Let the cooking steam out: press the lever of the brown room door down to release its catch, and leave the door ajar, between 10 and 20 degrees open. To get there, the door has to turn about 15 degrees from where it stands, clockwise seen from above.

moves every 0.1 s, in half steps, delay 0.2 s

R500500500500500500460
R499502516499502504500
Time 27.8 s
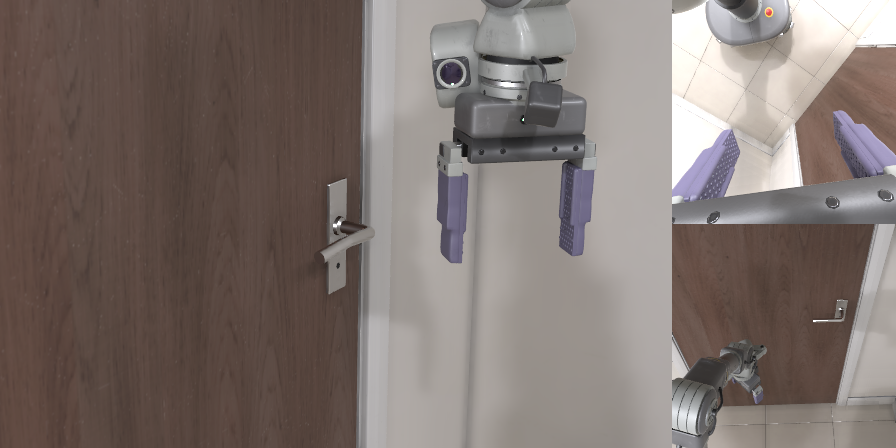C517 R539573473500600500402500479094e580457427

R498506541498506513500
R496512574498510523500
R493518601497512529500
R489522616498514533500
R487524623499516537500
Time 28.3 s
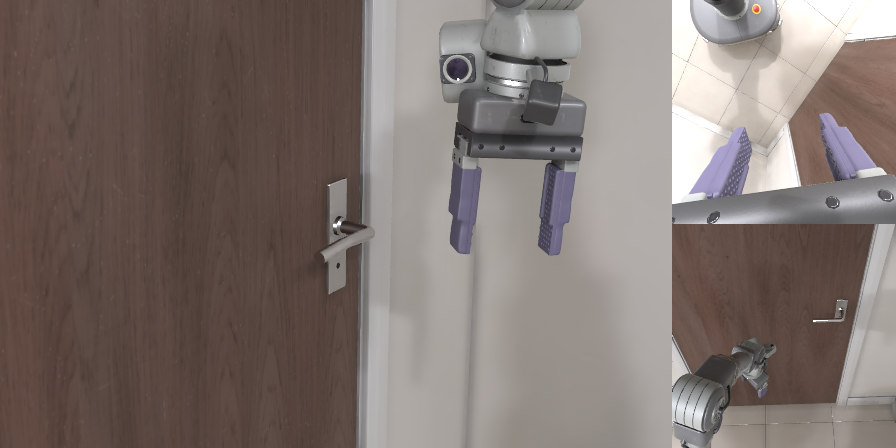C517 R539575482491600499402491483058e580458431

R483526623499516537500
R480526622499516537500
R476526623499516537500
R474526621499518539500
R472528621499518539500
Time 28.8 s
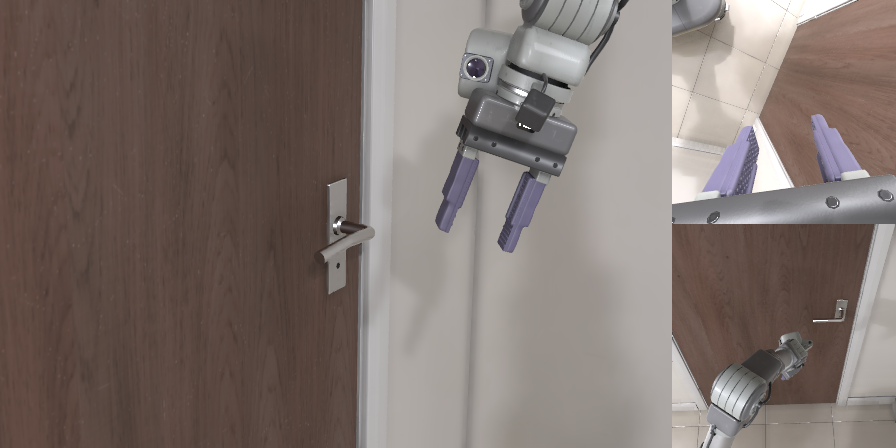C517 R535581509465594499407465495054e583466453

R470528620499518539500
R466530620499516539500
R463530619497516539500
R463530617497516537500
R461532617499518537500
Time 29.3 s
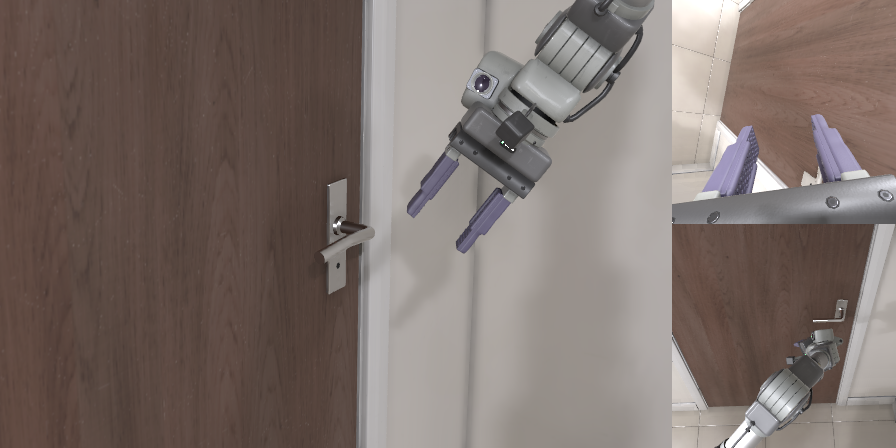C517 R528588536440580503421440507054e592484475

R459532616499518537500
R457532616499518539500
R459530605498516535500
R466526588500514531500
R474516558500510522500
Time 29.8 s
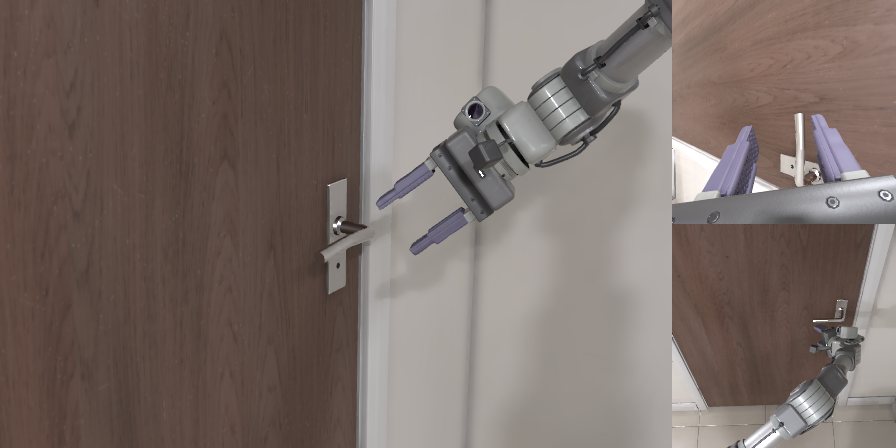C517 R519595563421560509442421518054e596511492

R487508529
hold
hold
R500498498502502500500
hold
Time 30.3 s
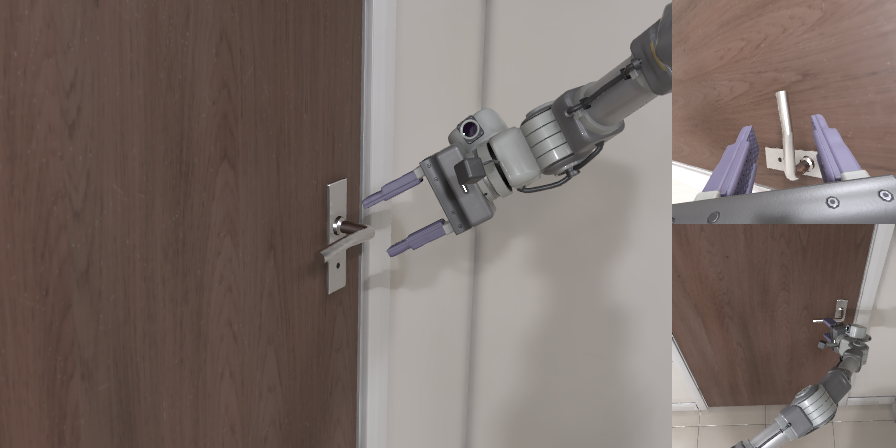C517 R515598573415550513453414521054e594528497

R500498500
hold
R482510503
R457526508
R433542513
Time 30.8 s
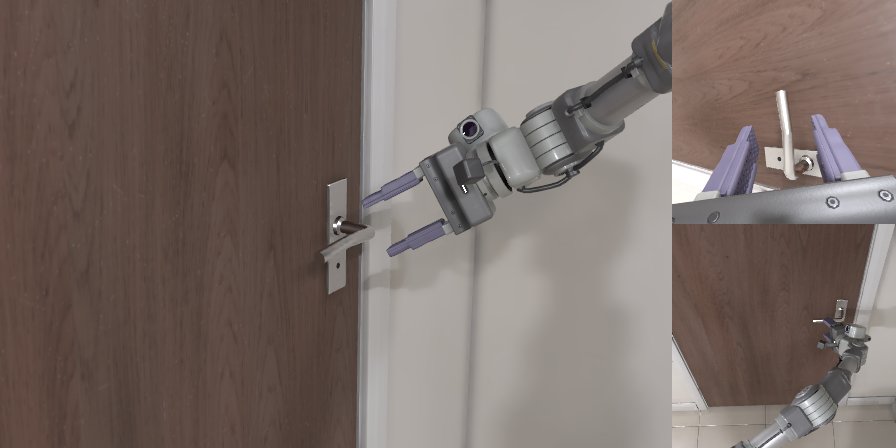C517 R515598573415550514453414521054e595527497

R422550517
R430544515
R443536511
R465522507
R482510503
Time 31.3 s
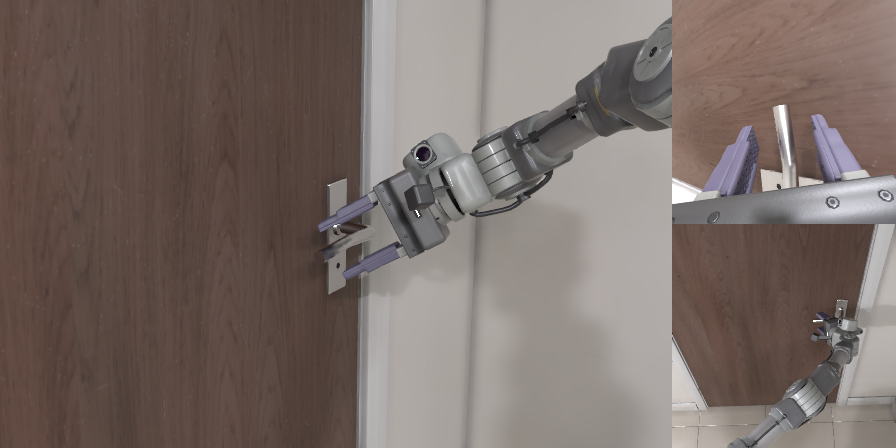C517 R501607576415550514453414521054e583540498

hold
hold
R500500500500500500460
R500498500500500500460
R500500500500500500460
R500500498500500500460
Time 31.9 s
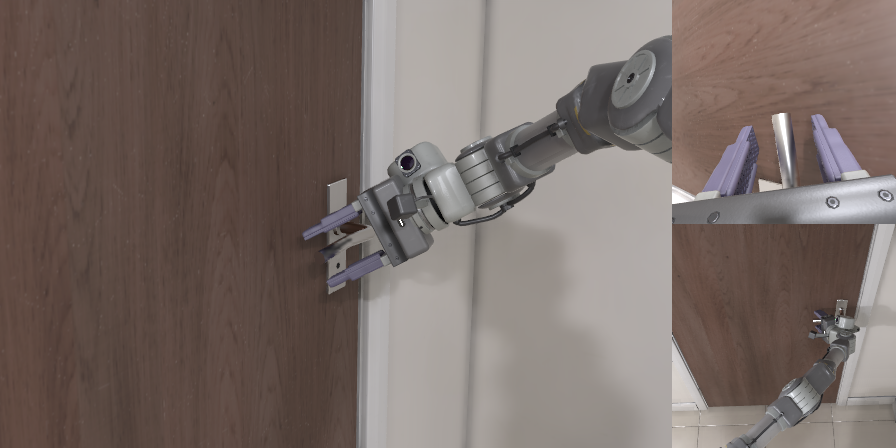C517 R498609577415550514453414521054e578546497

R500500498500500500473
hold
hold
R500506500507500497500
R503518504518500488500
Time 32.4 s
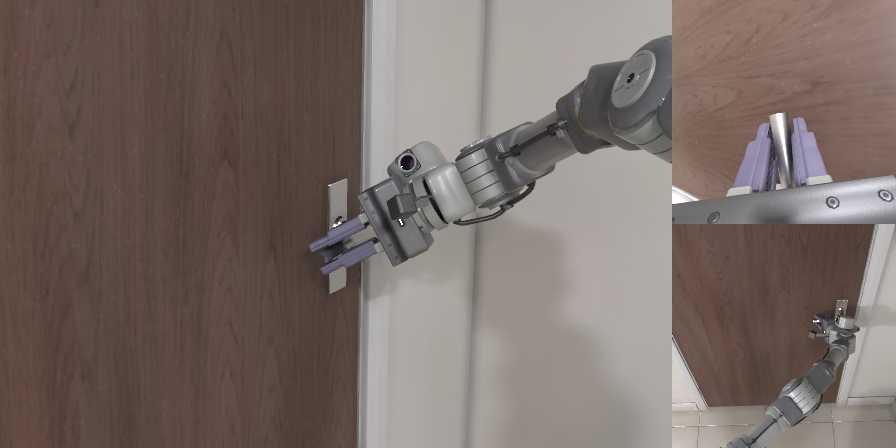C517 R498609577415550514453414521020e578546497

R503528506529500482500
R506534509534500477500
R508536511538500475500
R510536512538500475500
R511534516538500475500
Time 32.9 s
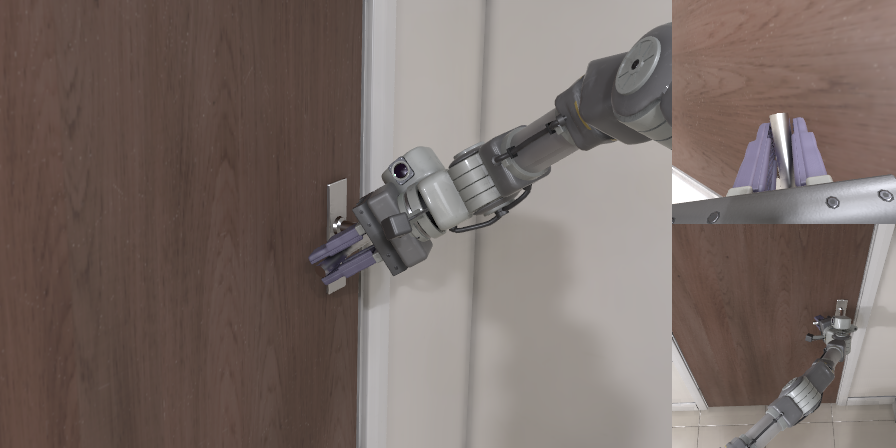C517 R498613578419554521447416510020e579542497

R514532518538500475500
R514530518534500477500
R511524516529500480500
R518516507518502486500
R527510493509504492500
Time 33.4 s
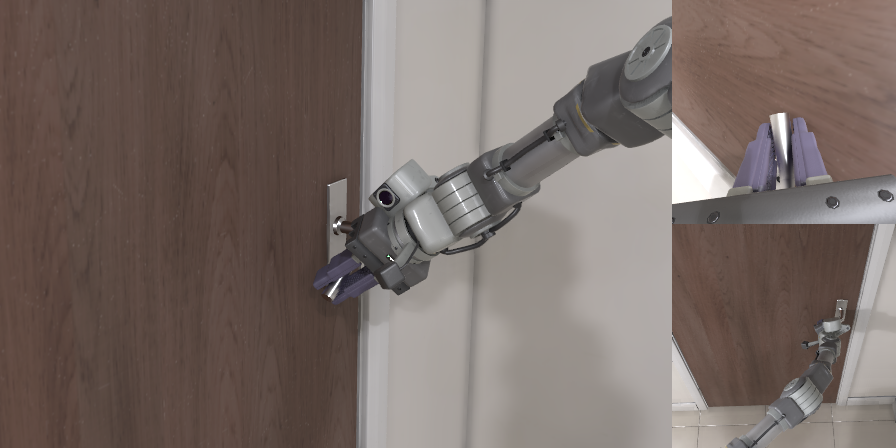C517 R500620581430560540431429486020e581541497

R544506473502508498500
R561504458498512500500
R566496441489514508500
R566486429479516516500
R561478423470516524500
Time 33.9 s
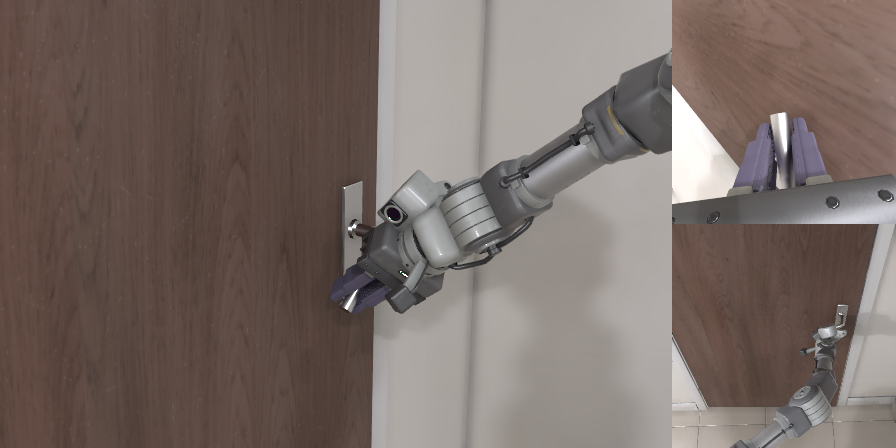C517 R505623580437560549424438480020e592540498

R557474422467516529500
R549472428467514531500
R544470431467514533500
R538468440468512535500
R529468450468510535500
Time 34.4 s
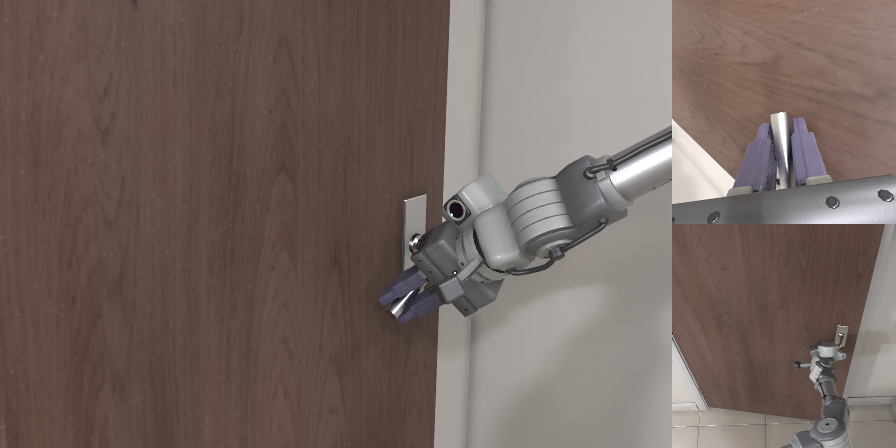C517 R521618561435560546434425504020e619538495

R520468464470508534500
R512468477471506532500
R506474489478504524500
hold
hold
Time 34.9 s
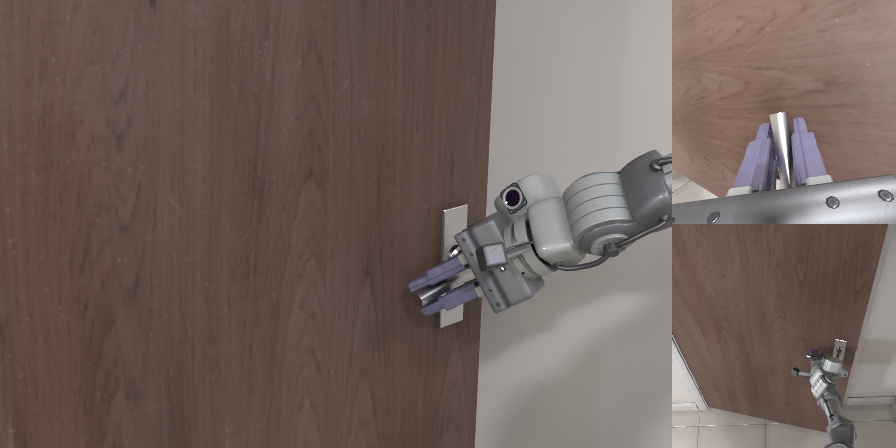C517 R527611550424553538455415528020e634538489

hold
R502500502498500502534
hold
hold
hold
hold
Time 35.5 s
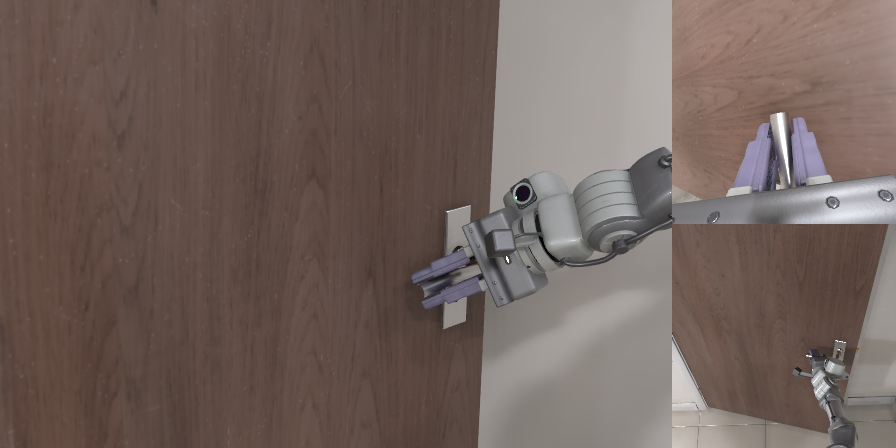C517 R527609549421550535460414532020e635537489

hold
hold
hold
R504496497
R519486490
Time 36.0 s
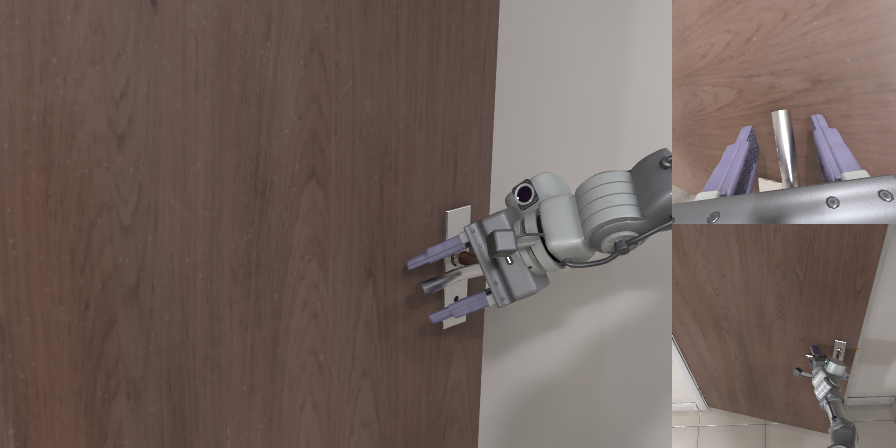C517 R528609549421550536460414533054e635537489

R537474481
R560460472
R573452466
R579450465500500500500
R575454465
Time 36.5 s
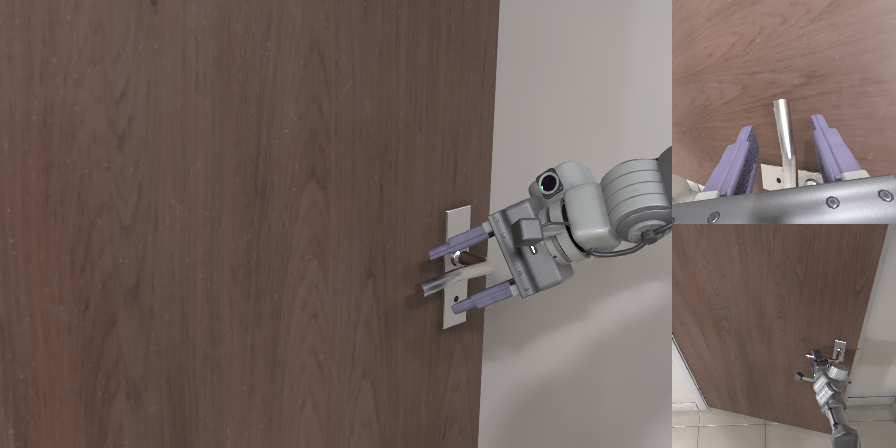C517 R535604546421550536461414533054e640533485

R562462472
R545470479
R524482487
hold
hold
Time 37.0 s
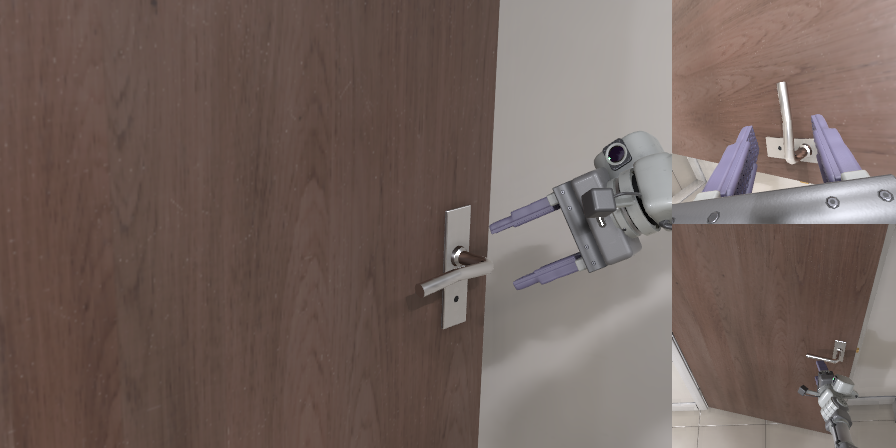C517 R550595539421550536461414532054e651521474

hold
R500500500
hold
hold
hold
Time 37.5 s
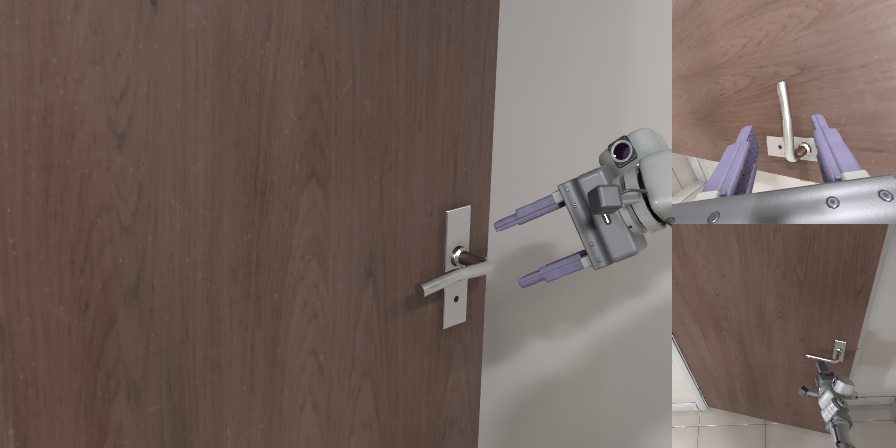C517 R550595539421550536460414533054e652519474

hold
hold
hold
hold
hold
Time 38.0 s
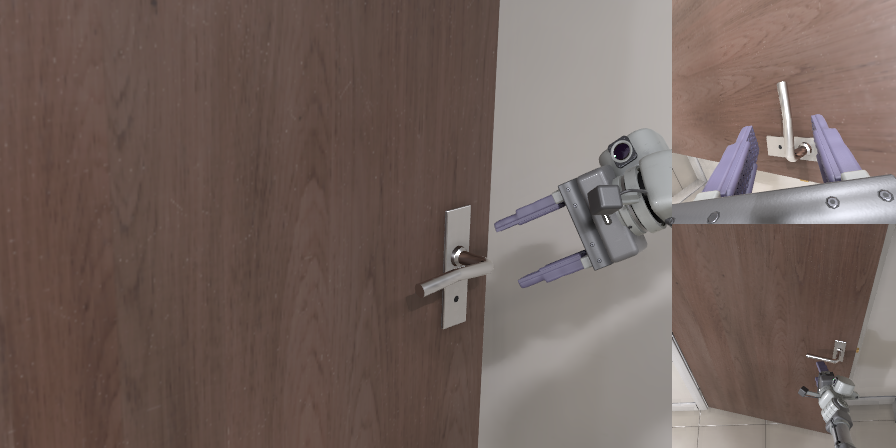C517 R550595539421550536460414533054e652519474

done
